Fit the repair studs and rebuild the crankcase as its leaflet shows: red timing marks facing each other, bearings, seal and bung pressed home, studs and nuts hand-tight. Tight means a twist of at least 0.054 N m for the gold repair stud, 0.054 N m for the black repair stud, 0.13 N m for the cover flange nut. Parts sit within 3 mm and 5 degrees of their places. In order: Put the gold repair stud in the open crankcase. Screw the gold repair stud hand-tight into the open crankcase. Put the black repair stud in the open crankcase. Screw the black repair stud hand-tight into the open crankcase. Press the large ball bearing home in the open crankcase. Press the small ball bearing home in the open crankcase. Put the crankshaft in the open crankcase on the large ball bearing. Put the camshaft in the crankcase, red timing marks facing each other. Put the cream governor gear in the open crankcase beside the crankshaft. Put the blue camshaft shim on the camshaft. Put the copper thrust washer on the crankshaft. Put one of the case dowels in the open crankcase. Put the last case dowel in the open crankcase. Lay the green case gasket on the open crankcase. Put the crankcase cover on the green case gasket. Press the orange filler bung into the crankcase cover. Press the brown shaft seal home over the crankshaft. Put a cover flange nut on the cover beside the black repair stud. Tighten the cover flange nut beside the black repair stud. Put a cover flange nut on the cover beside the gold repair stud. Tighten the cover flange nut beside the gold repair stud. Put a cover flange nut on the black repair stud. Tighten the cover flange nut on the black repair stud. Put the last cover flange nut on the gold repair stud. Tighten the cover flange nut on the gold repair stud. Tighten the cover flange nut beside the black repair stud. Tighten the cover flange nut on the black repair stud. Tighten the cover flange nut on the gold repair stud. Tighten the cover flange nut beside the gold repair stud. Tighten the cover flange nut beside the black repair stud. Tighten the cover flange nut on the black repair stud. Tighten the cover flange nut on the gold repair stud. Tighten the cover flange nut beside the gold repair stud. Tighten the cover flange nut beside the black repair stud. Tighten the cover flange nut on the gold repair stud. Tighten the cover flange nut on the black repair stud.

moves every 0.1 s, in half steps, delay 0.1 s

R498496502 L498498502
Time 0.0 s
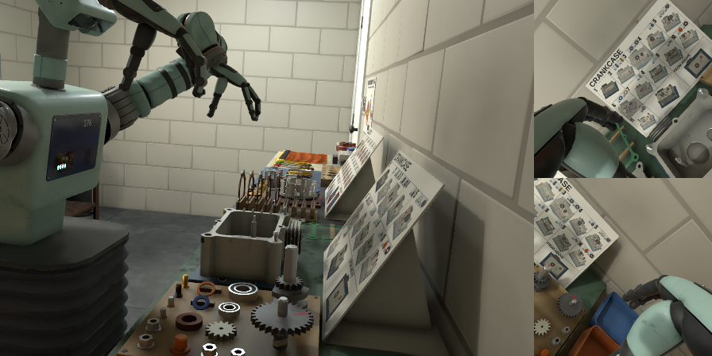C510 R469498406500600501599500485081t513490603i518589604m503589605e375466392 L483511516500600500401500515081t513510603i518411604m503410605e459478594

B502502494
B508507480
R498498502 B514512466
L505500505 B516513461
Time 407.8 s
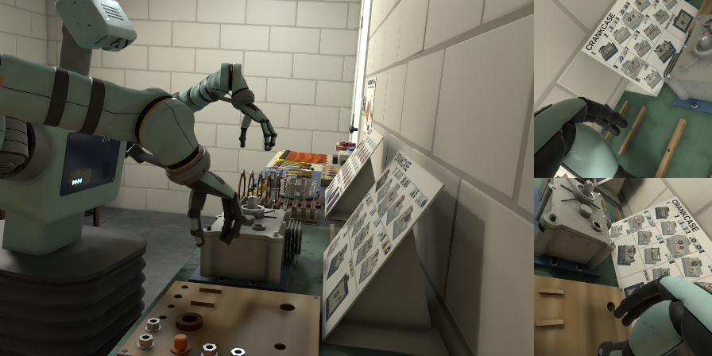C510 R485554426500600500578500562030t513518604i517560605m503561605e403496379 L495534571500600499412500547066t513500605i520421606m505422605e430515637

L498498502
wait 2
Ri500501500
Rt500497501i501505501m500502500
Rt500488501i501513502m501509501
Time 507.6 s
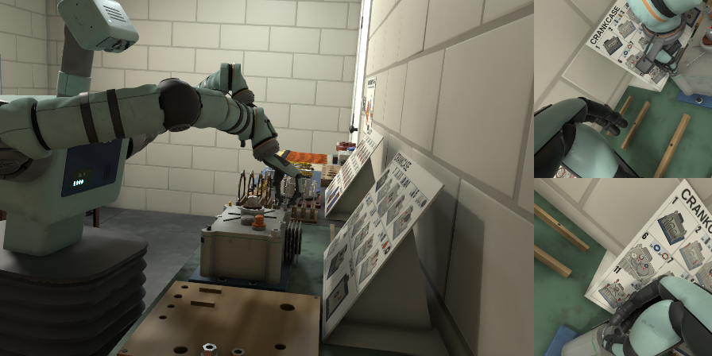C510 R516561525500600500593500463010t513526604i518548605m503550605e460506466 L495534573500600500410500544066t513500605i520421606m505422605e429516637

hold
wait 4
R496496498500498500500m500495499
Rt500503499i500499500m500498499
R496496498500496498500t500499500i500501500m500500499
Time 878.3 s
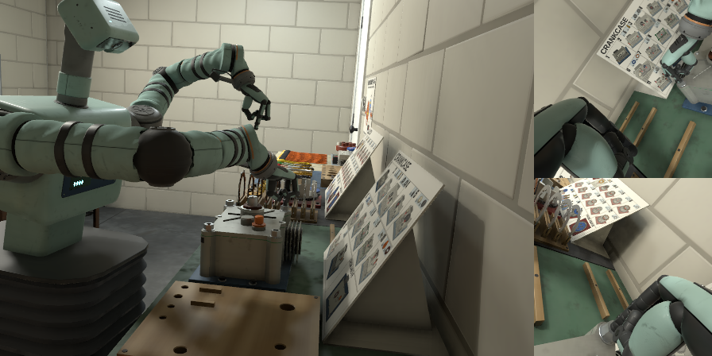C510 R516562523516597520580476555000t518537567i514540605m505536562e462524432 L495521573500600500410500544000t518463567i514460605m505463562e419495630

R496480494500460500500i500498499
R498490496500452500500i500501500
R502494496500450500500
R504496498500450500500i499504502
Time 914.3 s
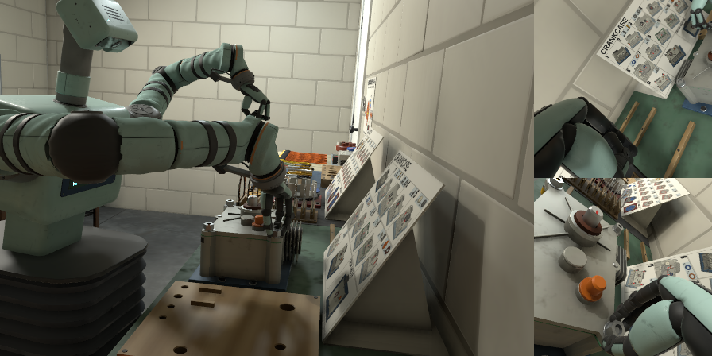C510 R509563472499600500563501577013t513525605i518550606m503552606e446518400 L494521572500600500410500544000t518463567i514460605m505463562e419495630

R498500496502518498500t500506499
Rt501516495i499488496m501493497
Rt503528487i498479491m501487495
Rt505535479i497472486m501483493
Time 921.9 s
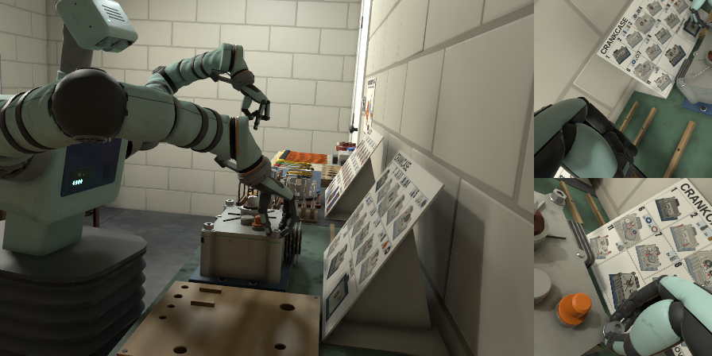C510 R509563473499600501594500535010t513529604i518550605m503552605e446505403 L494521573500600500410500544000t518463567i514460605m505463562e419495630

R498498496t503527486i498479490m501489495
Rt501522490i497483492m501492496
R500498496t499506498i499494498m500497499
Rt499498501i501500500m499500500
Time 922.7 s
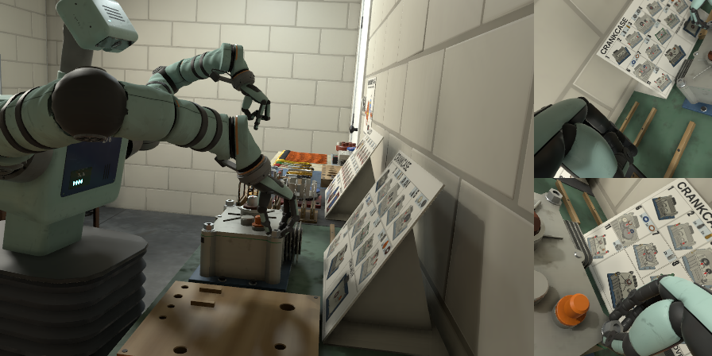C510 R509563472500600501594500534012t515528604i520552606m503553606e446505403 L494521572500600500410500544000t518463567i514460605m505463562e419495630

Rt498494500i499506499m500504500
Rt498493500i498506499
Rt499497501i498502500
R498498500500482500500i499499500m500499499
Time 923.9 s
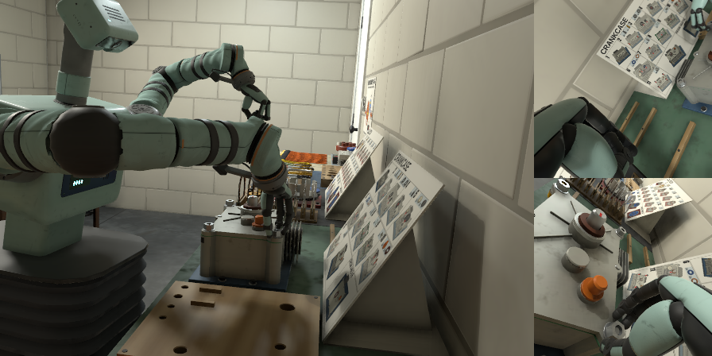C510 R509563473499600501553500585022t513522604i518557605m503556605e446516400 L494521572500600500410500544000t518463567i514460605m505463562e419495630

R498498498498502500500t500504500i500496500m500495500
R500498500498510500500
R500498500500546500500t500504500i500496500m500495500
R498498498500576500500t500504500i500496500m501500499
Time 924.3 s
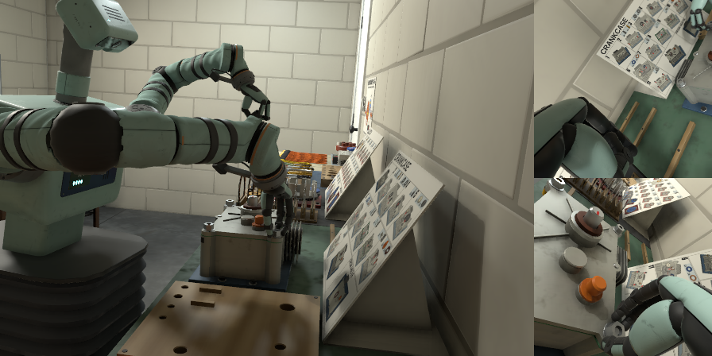C510 R510563473499600500560501580017t513524604i518553605m503553606e447515401 L495521572500600500410500544000t518463567i514460605m505463562e419495630

R496496498502556498500t500504500i500496500
Rt500505500i500496500
R500498498500504500500t500505500i500496500
R500498498t500506498i499496499m500498500
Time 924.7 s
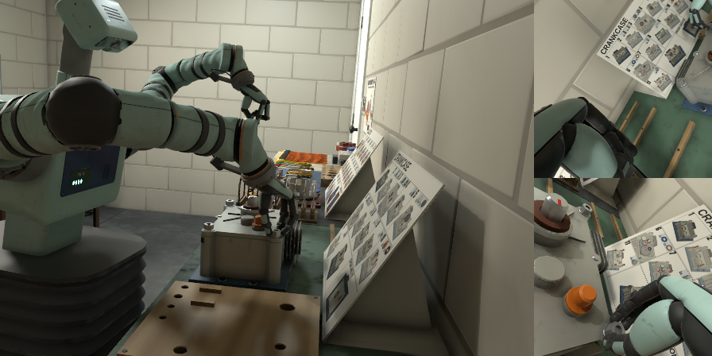C510 R509563473500600501582500557013t513527605i518550606m504554605e445507401 L494521573500600500410500544000t518463567i514460605m505463562e419495630

Rt501518493i499489495m500495498
Rm500495498
R498496498t500506499i500497499m500500499
R498494498t500498501i500501501m500502501
Rt500497501i500502501m500503501
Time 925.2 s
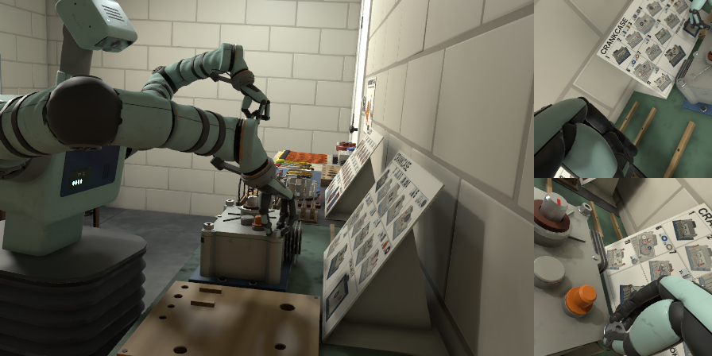C510 R509563473499600501583500556011t514528604i518550605m504552604e445507402 L494521572500600500410500544000t518463567i514460605m505463562e419495630

Rt500497500i500502500m500504500
Rt499497500i500503500m500504500
Rt499494500i500506500m500505500
Rt499496500
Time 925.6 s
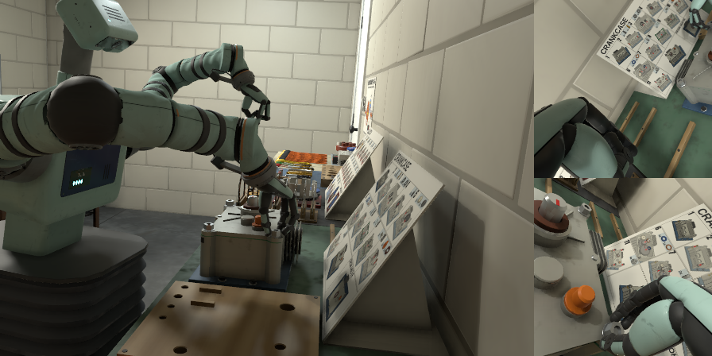C510 R509563473499600501583500556017t514524605i518552606m504556605e445507401 L494521572500600500410500544000t518463567i514460605m505463562e419495630

Rt499498499m500501500
R498498498500496500500t500501499i499501499m500498500
R496498498500476500500
R494498496500456500500t500501500
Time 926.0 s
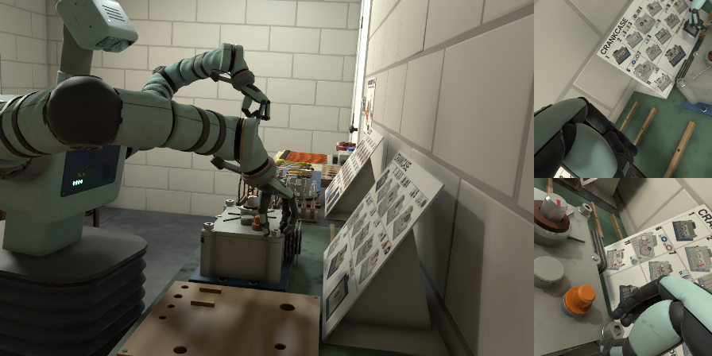C510 R510563473499600501582500557024t513521605i518557606m504559605e445507401 L494521572500600500410500544000t518463567i514460605m505463562e419495630

R496500494500448500500
R498502496500450500500
R498500498500468500500
hold
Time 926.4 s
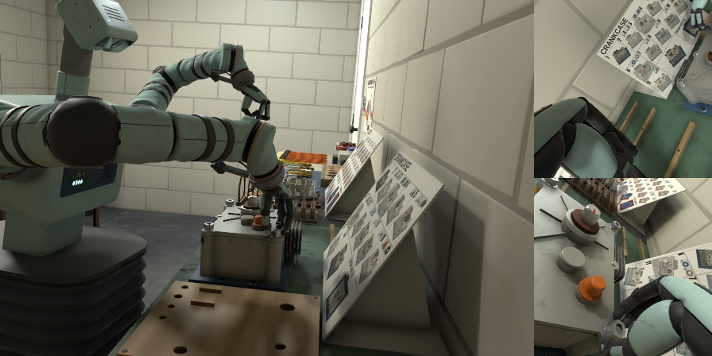C510 R509563472499600500556500583023t513522605i517557605m504557605e446514400 L494521572500600500410500544000t518463567i514460605m505463562e419495630

hold
hold
R498498498500460500500
R498498498500420500500
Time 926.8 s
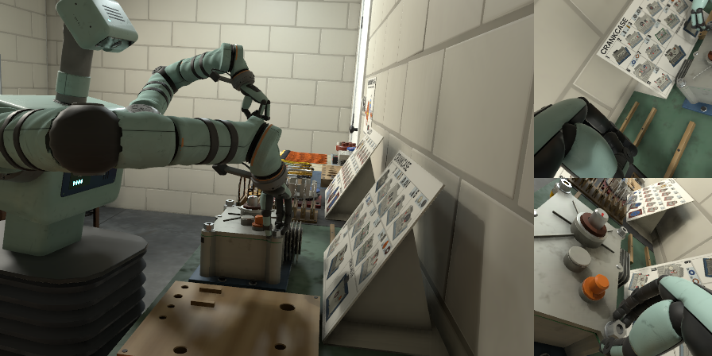C510 R509563472499600500552500585023t513522605i517557605m504557605e446515400 L494521572500600500410500544000t518463567i514460605m505463562e419495630

R500498500500408500500
R500498500500406500500
R498496500500406500500e546528581
R496494500500412500500e542530589
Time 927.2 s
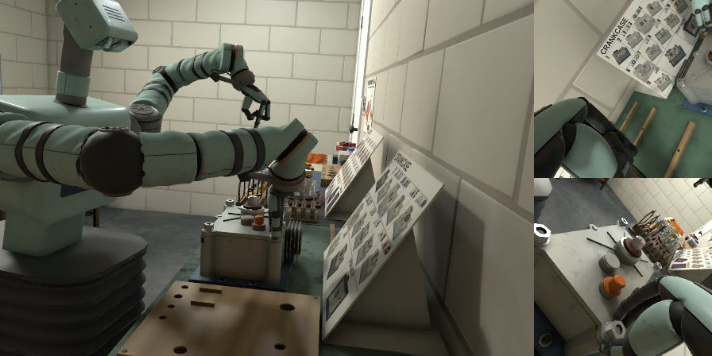C510 R509563472499600500489500599022t513522605i517557605m504557605e454524410 L495521572500600500410500544000t518463567i514460605m505463562e419495630

R496496498500446500500
R498498498498482500500
hold
hold
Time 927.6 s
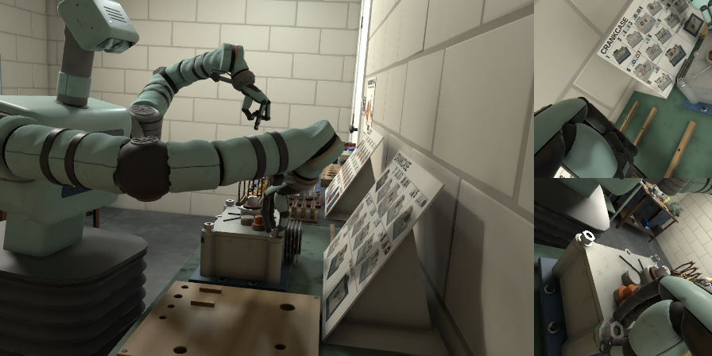C510 R510563472499600500449499586022t513522605i517557605m504557605e459527422 L495521573500600500410500544000t518463567i514460605m505463562e419495630

R496498496498502500500t500503500i500499501m500498501
R496498496500512500500t500505500i500497501m500496501
R496498498500548500500i500496500m500495500
R498498498498586500500t500505500i500493500m500494500
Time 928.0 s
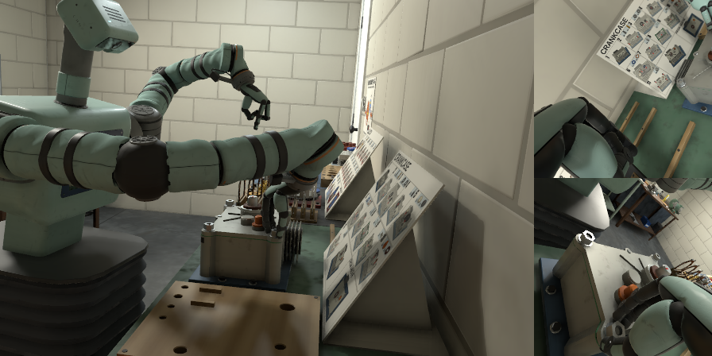C510 R509563472499600500452500588019t513524605i517556606m504556606e459527421 L494521573500600500410500544000t518463567i514460605m505463562e419495630

R498498496500606498500t500506500i500493500m500494500
R498498496502610498500m500499500
R498500498502610500500t500509497i500494498m500495498e462480444
R500500498502602500500t502525490i499483493m500488495
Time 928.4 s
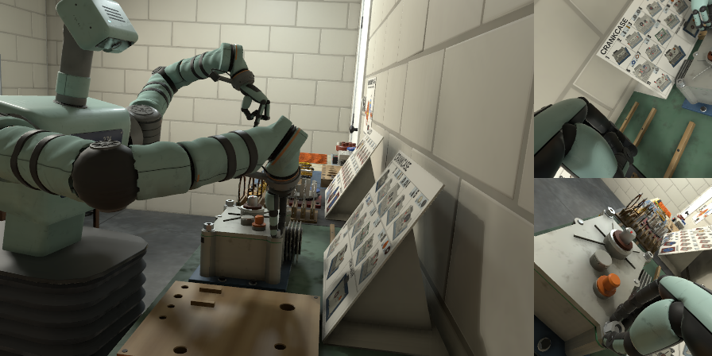C510 R509563472499600499524501597011t513528605i518551606m503553607e450527404 L494521572500600500410500544000t518463567i514460605m505463562e419495630

R500500498502564498500t504531484i498478489m501484493
R498498498502522498500t504527487i498480491m501487494
R498500500502504500500t505526488i497481492m501488495
Rt505523490i497483493m500489495
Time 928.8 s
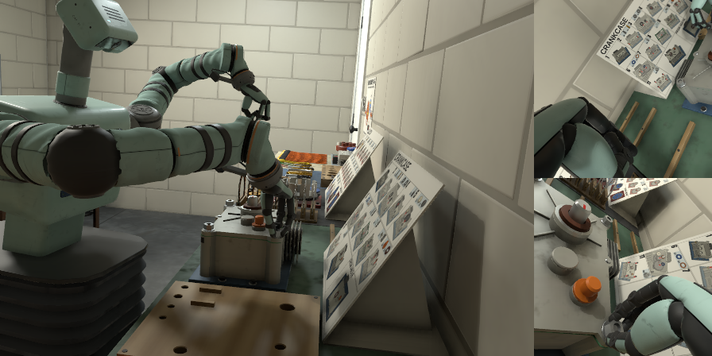C510 R510563472500600500567500574007t510531604i519550606m503551606e446522399 L495521572500600500410500544000t518463567i514460605m505463562e419495630

Rt505521491i496485494m500490496
R496498500t505513495i494490496m501494497
R496496498t505501499i499500498m501501498
Rt504492500i500506499m500507499
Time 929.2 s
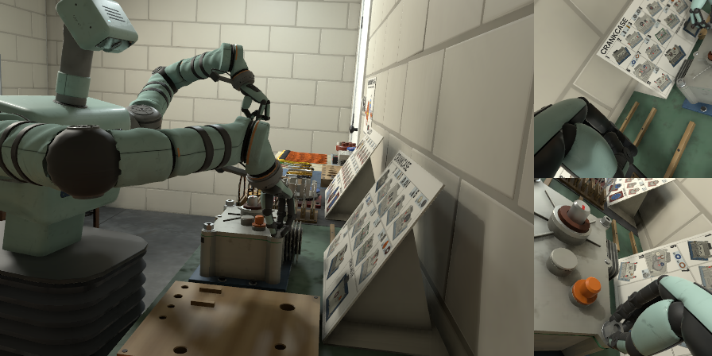C510 R510563472500600501567500574007t508531604i518550606m502550606e446522399 L494521572500600500410500544000t518463567i514460605m505463562e419495630

Rt505491500i500507499m500507499
Rt504491500
Rt502495500
R498498500500496500500t500499500i500500501m501500500
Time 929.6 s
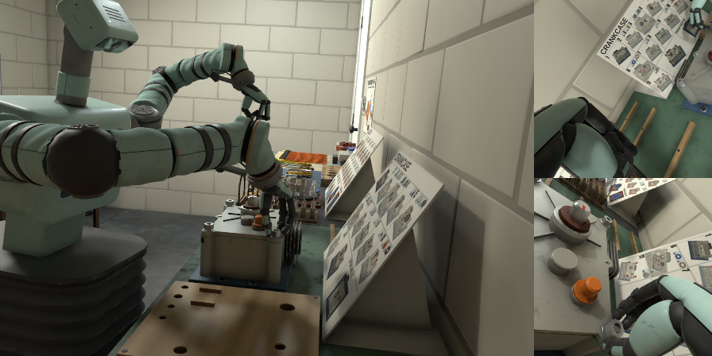C510 R509563472500600501567500574022t513522604i518557605m503557605e446522399 L494521572500600500410500544000t518463567i514460605m505463562e419495630

R498500500500476500500t499501500i500499500
R498502500500460500500m500499500
R498500500500470500500
R498498500
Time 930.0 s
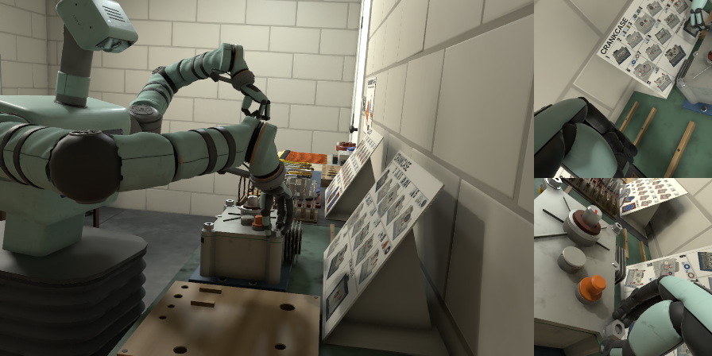C510 R509563472499600500554500584023t513521604i518557605m504557605e447524400 L494521572500600500410500544000t518463567i514460605m505463562e419495630

hold
hold
R500498498
R502498496
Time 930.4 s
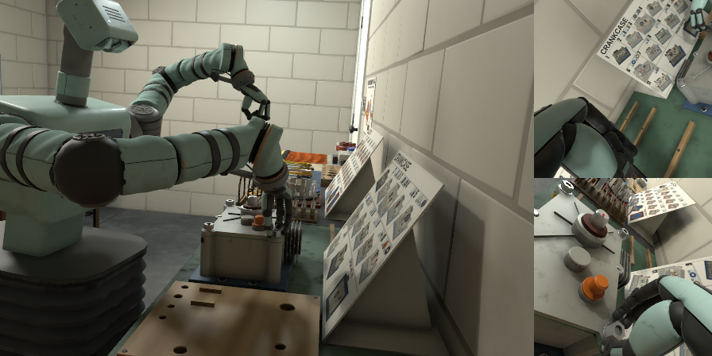C510 R509563473499600500550500586023t513521604i518556605m503557605e447525401 L494521572500600500410500544000t518463567i514460605m505463562e419495630

R502498496
hold
hold
hold
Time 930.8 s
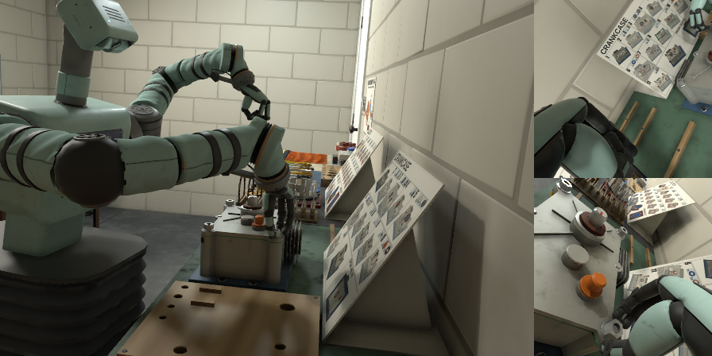C510 R510563472499600500550500586023t513521604i518556605m503557605e448525401 L494521572500600500410500544000t518463567i514460605m505463562e419495630

R496498498500502500500t500503500i500496500m500496500
R496498498500510500500
R498498498500536500500t500503500i500496500m500495500
R498498498500562500500t500503500i500496500m500495500
R496498496500574500500t500503500i500496500m500501500
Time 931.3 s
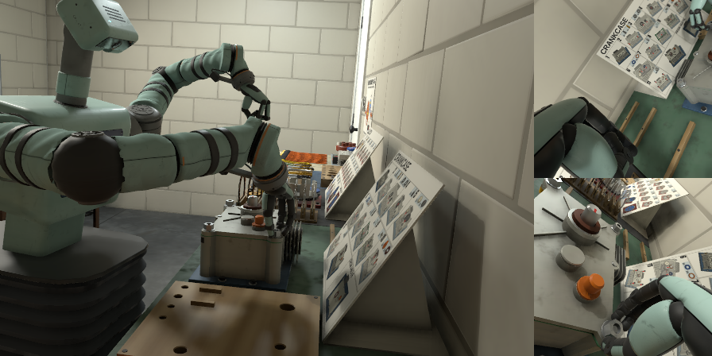C510 R510563472499600500561500579017t513524604i518553605m503553605e447523400 L494521572500600500410500544000t518463567i514460605m505463562e419495630

R496498496500572498500i500496500m500502500
R498498498500546498500t500504500i499495500
Ri499500500
Rt501506499i499495499m500498500
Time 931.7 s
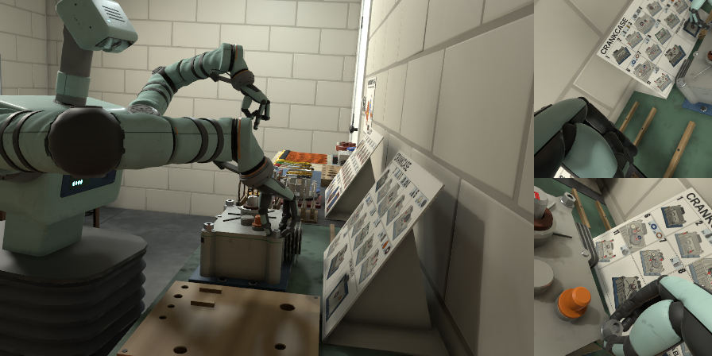C510 R510563472500600501591500542013t512526604i518550606m503553605e447516400 L494521573500600500410500544000t518463567i514460605m505463562e419495630

Rt503521492i499485494m501492497
Ri499485494
R498498498t500506498i500495498m500500499
R498496498t499497501i500501500m499504501
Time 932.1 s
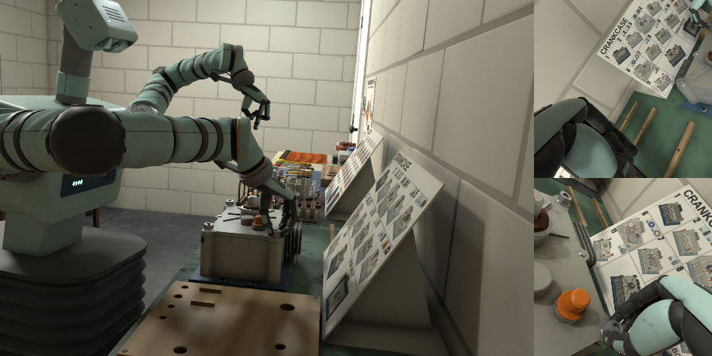C510 R510563472500600501591500541007t514530604i517549606m504550604e447516401 L494521573500600500410500544000t518463567i514460605m505463562e419495630

Rt499496500i500502500m499505501
Rt499496500i500502500m500505501
Rt499497500i500502500m500504501
Rt499495500i500506499m500505500
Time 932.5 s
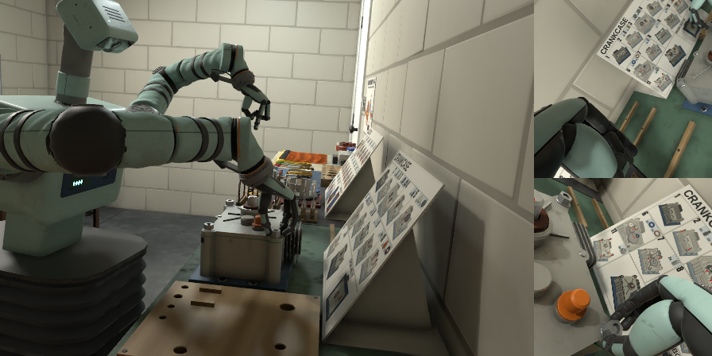C510 R510563472500600501591500541016t513525604i518552606m503555605e447516401 L494521573500600500410500544000t518463567i514460605m505463562e419495630

Ri500507499m500502500
hold
Rt500499500i500502500
R496496498500494500500t500501500i500499500
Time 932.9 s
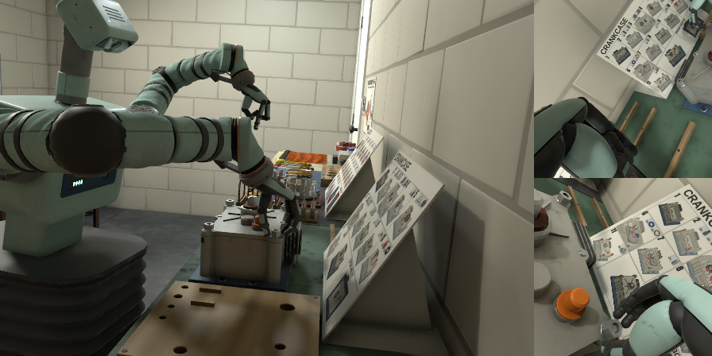C510 R510563472500600501591500541025t512521604i518559605m503558605e447516401 L494521572500600500410500544000t518463567i514460605m505463562e419495630

R496498498500462500500
R498502498500432500500
R498500498500450500500
R498498498
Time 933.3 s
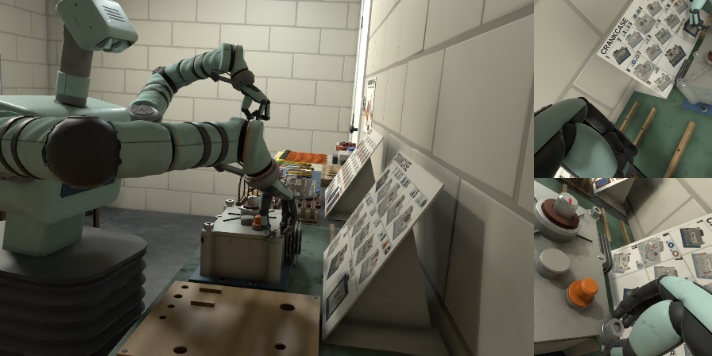C510 R510564472499600500573500568023t512522604i518558605m503558605e446519399 L494521572500600500410500544000t518463567i514460605m505463562e419495630

hold
hold
Rt500502500i500498500m500497500
R498498498500506500500t500505500i500496500m500495500
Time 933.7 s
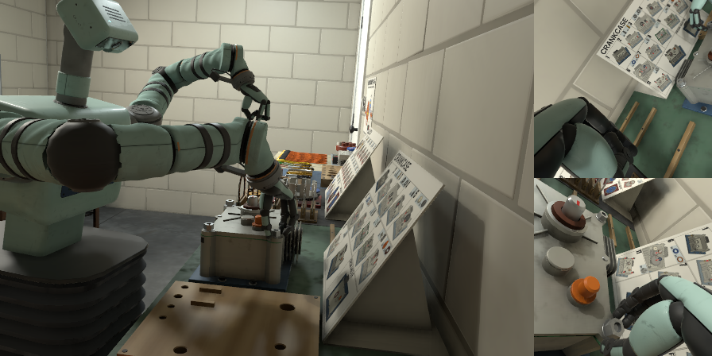C510 R510563472499600500571500570023t512522604i518557605m503558605e446520399 L494521573500600500410500544000t518463567i514460605m505463562e419495630

R498496498500520500500
R496496498500528500500t500504500i500496500m500495500
R496496500500520500500t500504500i500496500m501500500
Rt501504500i500496500m500501500
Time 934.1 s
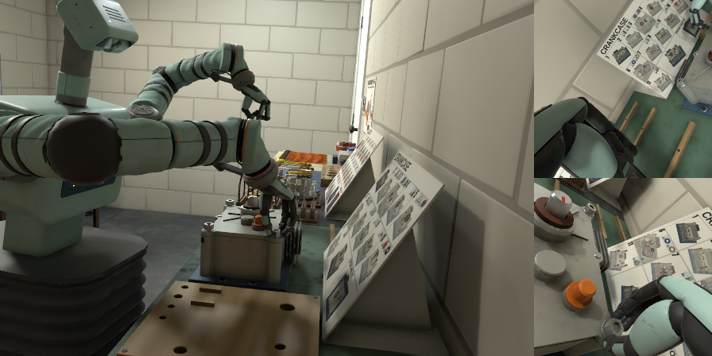C510 R510563472499600500581501559014t512526604i518554605m503553605e446518399 L494521572500600500410500544000t518463567i514460605m505463562e419495630

Rt501503500i500501500
Rt502514495i499491497m500493498
R498498498t504529486i499482492m501487495
Rt506538477i498474487m501484493
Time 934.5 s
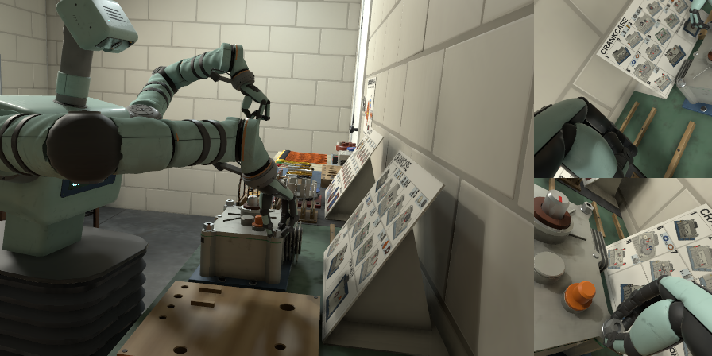C510 R510563472499600500582501558010t512529604i518552605m503552605e446518400 L494521572500600500410500544000t518463567i514460605m505463562e419495630

Rt503520492i499486495m500493497
R496494498t503498501i499501500m499501500
Rt504497501i499502500m499502500
Rt504496501i499502500m500504500
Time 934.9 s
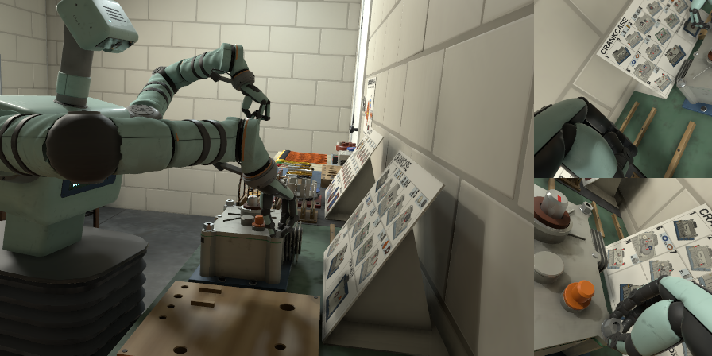C510 R510563472499600500582500558010t509529604i519553605m503551605e446518399 L494521572500600500410500544000t518463567i514460605m505463562e419495630

Rt503497500i499502499m500504500
Rt502497500i499502500m500504500
Rt502496500i499504500m500503500
Rt501497500i500503500
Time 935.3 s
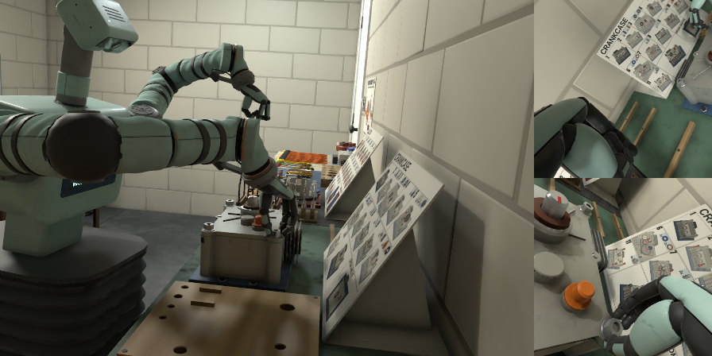C510 R510563472499600500581501558018t512525604i518556605m503556605e446517399 L494521572500600500410500544000t518463567i514460605m505463562e419495630

Rt500497500i500501500
R498498500500490500500i500499500
R500500500500472500500
R500500498502470498500
